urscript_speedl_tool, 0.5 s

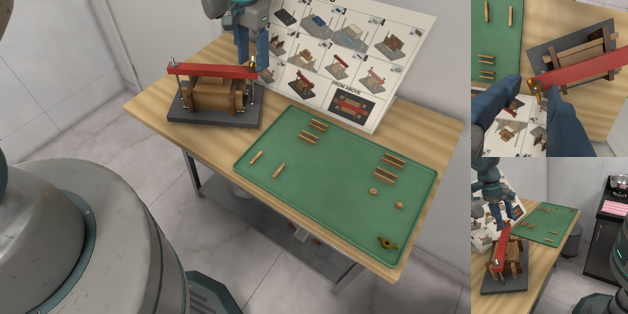R 3 445 657, 0 100 0, -71 0 70, 50. Camera 1412, -4 80 60, 100 5 0

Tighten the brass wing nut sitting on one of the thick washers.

speedl(in_tool([0.040, -0.021, 0.001, -0.01, -0.01, -1.95]), a=5)
rq_move(114)
